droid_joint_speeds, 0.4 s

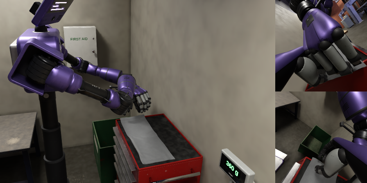R joints 57 -5 -78 73 56 -71 -12, 603 237 140, 1 -25 -97, 9 96 -25, 40, tips 26 49 218, 37 115 219, 7 115 219, -22 116 212, -48 120 191. L joints 41 44 -57 80 121 -47 -85, 757 231 139, 16 -41 -90, -15 89 -43, 43, tips 26 -47 217, 37 -116 220, 7 -116 219, -22 -117 213, -48 -120 191. Torso joints 793. Camera 160 -1558 1049, 28 89 -36, 95 -30 1

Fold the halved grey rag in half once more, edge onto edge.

[0.17, 0.04, -0.30, 0.03, 0.33, 0.19, -0.40, 0.76, 0.000, 0.000, 0.000, 0.000, 0.000, 0.000, 0.000, 0.000, 0.000, 0.000, 0.003, 0.000, 0.002, -0.001, -0.002, 0.02, -0.04, -0.01, -0.07, 0.01, -0.06, 0.00, 0.75, 0.002, -0.001, 0.002, 0.000, 0.000, 0.000, 0.000, 0.000, 0.000, 0.000, 0.000, 0.000, 0.000, 0.000, 0.000, 0.001]
